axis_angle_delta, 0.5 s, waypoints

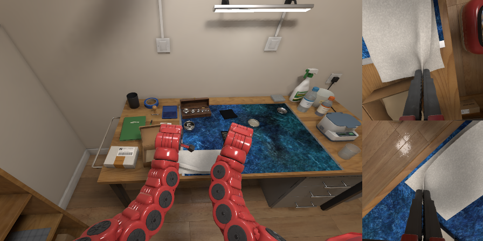R 595 -252 795, 5 0 -100, 74 67 4, 2. L 608 11 790, 3 0 -100, -99 14 -3, 3. Camera 167 -4 1506, 73 -3 -69, -4 -100 0

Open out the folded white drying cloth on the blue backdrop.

right position: 9.4 -0.2 6.9; rotation: 0.04 -0.92 -0.39 13.2; gripper: 0.1
left position: 9.0 -0.4 6.3; rotation: 0.36 -0.93 0.01 20.2; gripper: 0.4
